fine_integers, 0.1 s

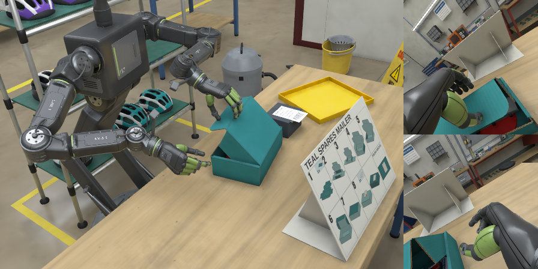R 550 -283 989, 65 64 -41, 71 -71 3, 25, tips 15 19 125, 15 74 125, 7 43 74, -10 41 66, -21 39 60. L 558 -116 1052, 34 0 -94, -94 0 -34, 53, tips 15 -12 124, 21 -80 125, 4 -81 125, -13 -82 122, -27 -84 109. Base. Camera 1047 -1194 1768, -40 73 -55, 90 44 -7
54962,-28332,98917,-21594,-9188,-14176,2452,1526,1918,12470,1510,7411,12510,656,4329,7422,-1031,4063,6592,-2122,3937,5954,55788,-11569,105213,-20349,20280,-3598,5345,1462,-1225,12437,2065,-8028,12548,399,-8111,12536,-1253,-8157,12190,-2719,-8359,10886,0,0,0

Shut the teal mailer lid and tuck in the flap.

57543,-28607,97978,-20608,-10712,-13244,2477,1523,1862,12450,1574,7322,12571,655,4334,7437,-1033,4062,6605,-2083,3943,5972,55897,-11559,105130,-20349,20271,-3600,5267,1493,-1304,12437,2068,-7998,12546,397,-8071,12533,-1259,-8168,12189,-2717,-8364,10883,-2,-6,-3
